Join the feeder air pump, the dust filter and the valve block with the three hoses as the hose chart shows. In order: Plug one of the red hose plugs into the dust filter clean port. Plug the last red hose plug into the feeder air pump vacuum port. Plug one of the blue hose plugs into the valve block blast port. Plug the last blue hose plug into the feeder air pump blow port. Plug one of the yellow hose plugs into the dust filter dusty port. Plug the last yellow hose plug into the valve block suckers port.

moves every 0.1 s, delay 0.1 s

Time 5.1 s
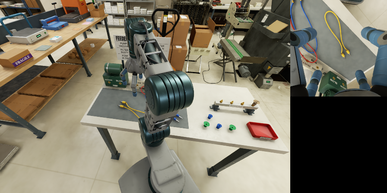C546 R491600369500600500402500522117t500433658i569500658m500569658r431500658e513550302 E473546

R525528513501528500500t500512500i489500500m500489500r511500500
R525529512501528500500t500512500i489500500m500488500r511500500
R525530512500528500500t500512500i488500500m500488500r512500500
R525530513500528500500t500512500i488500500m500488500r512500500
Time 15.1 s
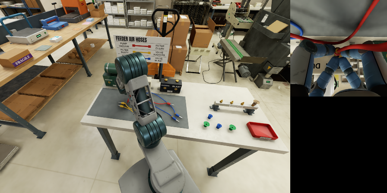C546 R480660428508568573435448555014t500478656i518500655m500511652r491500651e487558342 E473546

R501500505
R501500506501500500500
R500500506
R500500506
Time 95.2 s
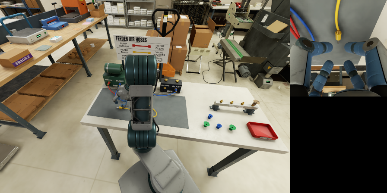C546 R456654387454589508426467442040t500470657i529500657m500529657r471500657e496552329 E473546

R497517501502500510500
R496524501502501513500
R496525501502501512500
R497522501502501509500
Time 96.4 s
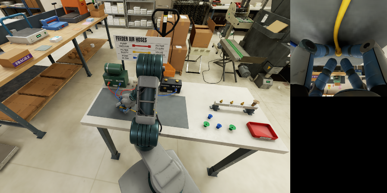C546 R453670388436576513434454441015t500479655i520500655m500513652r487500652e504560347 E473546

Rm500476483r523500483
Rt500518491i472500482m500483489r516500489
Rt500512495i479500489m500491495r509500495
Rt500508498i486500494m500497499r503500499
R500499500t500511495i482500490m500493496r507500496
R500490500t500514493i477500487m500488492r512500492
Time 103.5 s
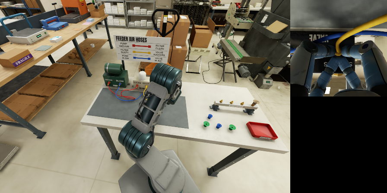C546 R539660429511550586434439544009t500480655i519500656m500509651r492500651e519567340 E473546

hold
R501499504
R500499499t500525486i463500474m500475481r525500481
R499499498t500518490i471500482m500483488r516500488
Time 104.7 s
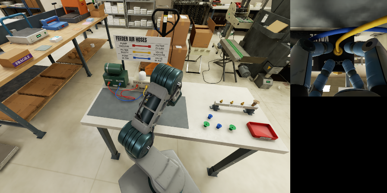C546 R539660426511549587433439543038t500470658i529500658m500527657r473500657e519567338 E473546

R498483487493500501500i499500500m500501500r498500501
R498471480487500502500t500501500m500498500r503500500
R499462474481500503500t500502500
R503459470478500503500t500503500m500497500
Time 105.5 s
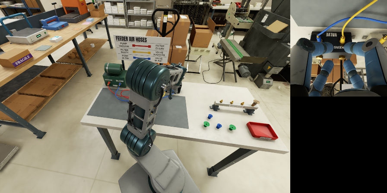C546 R541634405507584554436462567038t500472658i529500658m500528658r471500658e502550316 E473546

R508471478481500503500
R507479484485500502500
R505486489490500502500
R502493494495500501500
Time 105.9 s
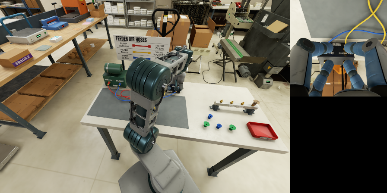C546 R544623396504595532438477575038t500472658i529500658m500528658r471500658e502549315 E473546

hold
hold
hold
Rt500495500i505500500m500506500r495500500
Rt500483500i517500500m500517500r483500500
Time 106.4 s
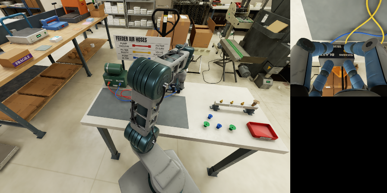C546 R544622395504595530438479575038t500472658i529500658m500528658r471500658e503549316 E473546

Rt500472500i528500500m500529500r472500500
Rt500464500i536500500m500536500r464500500
Ri528500499m500528499r473500499
Rr483500499
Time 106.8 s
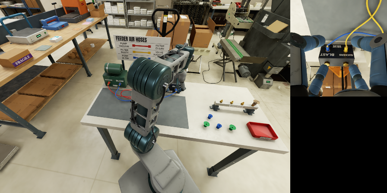C546 R544622395504595530438479575089t500445658i552500658m500553659r447500659e503549316 E473546

Rm500507499
hold
hold
hold
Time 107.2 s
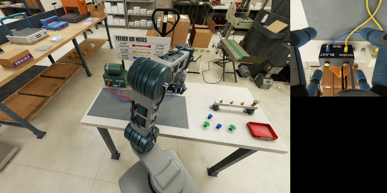C546 R544622395504595530438479575120t500430658i569500657m500569658r431500658e503549316 E473546

hold
hold
hold
hold
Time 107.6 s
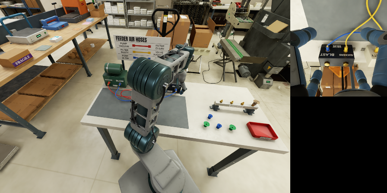C546 R544622395504595530438479575120t500430658i569500657m500569658r431500658e503549316 E473546

hold
hold
hold
hold
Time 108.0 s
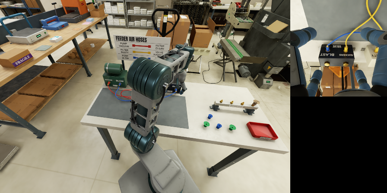C546 R544622395504595530438479575120t500430658i569500657m500569658r431500658e503549316 E473546

done
